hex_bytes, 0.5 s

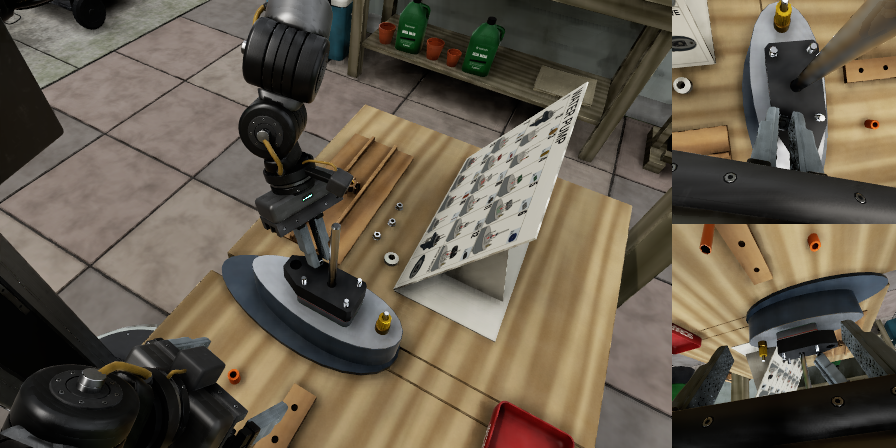R -87 476 161, 35 81 47, -80 0 60, 110. L 0 519 362, 29 90 -33, -75 0 -66, 12. Base. Camera 1468, 4 77 63, 100 -5 0

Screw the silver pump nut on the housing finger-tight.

80080080080080080000D7FA7EB80C5EB80CC3AFFC800800800
